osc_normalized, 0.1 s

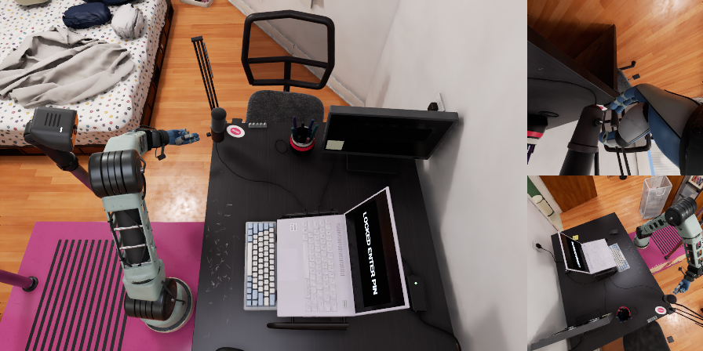R 339 537 92, 96 27 1, -11 41 -91, 42, tips 13 13 104, 20 66 106, 6 67 105, -8 34 56, -18 33 50. Camera 666 -220 1196, -4 46 -88, 100 2 -4

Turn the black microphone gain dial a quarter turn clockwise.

[0.013, 0.002, -0.012, -0.001, 0.002, -0.014, 0.01, -0.001, 0.014, 0.000, 0.001, -0.011, 0.003, 0.000, 0.000, 0.000, 0.000, 0.000, 0.000, 0.000, 0.000, 0.000]
